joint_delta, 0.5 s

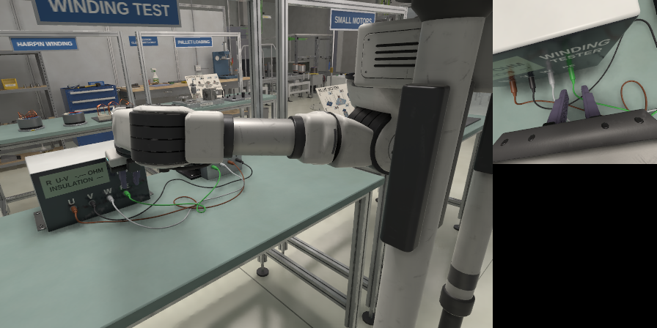R joints -67 96 96 82 -91 -62 -16, 858 261 104, 40 0 -91, 0 -100 0, 25. Torso joints 670. Base. Camera -5 483 442, 74 -57 -34, -62 -78 -5

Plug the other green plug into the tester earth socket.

R410577447648425400451540 T501
